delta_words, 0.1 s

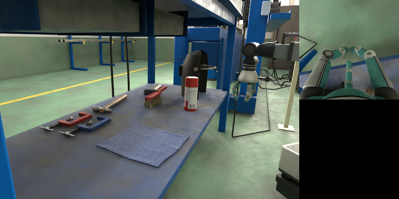R 492 293 1074, 0 100 0, -95 0 -32, 28, tips 0 -10 147, 9 5 147, -39 22 146. Camera 685, 0 27 96, 100 -1 0

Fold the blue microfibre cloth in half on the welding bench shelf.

R down 19 open 1t500500500i500500500m500500500
